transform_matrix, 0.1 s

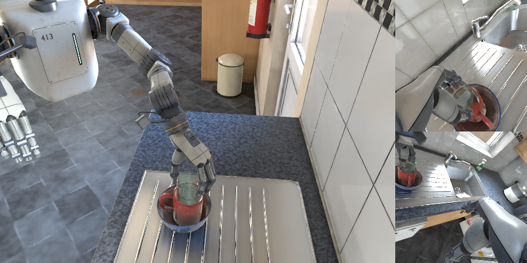R 461 -219 290, 0 0 -100, 100 0 0, 96, tips 15 -12 123, 21 106 124, 4 106 125, -13 107 122, -28 104 102. L 667 57 132, 9 -25 -97, -94 -34 0, 54, tips 15 -13 124, 22 -81 126, 4 -83 126, -12 -77 122, -28 -79 109. Camera 1098 -262 706, -62 50 -60, 63 77 0
right matrix: -0.001 1.000 -0.001 0.461 1.000 0.001 0.000 -0.219 0.000 -0.001 -1.000 0.290; gripper: 0.096; thumb: 0.015 -0.012 0.123; index: 0.021 0.106 0.124; middle: 0.004 0.106 0.125; ring: -0.013 0.107 0.122; little: -0.028 0.104 0.102
left matrix: 0.331 -0.940 0.086 0.667 -0.907 -0.342 -0.246 0.057 0.260 0.004 -0.966 0.132; gripper: 0.054; thumb: 0.015 -0.013 0.124; index: 0.022 -0.081 0.126; middle: 0.004 -0.083 0.126; ring: -0.012 -0.077 0.122; little: -0.028 -0.079 0.109

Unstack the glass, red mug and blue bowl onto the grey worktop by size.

right matrix: -0.001 1.000 0.000 0.460 1.000 0.001 0.000 -0.219 0.000 0.000 -1.000 0.290
left matrix: 0.330 -0.940 0.087 0.668 -0.907 -0.341 -0.246 0.057 0.261 0.002 -0.965 0.148; gripper: 0.039; thumb: 0.016 -0.034 0.121; index: 0.021 -0.069 0.124; middle: 0.004 -0.074 0.124; ring: -0.012 -0.074 0.121
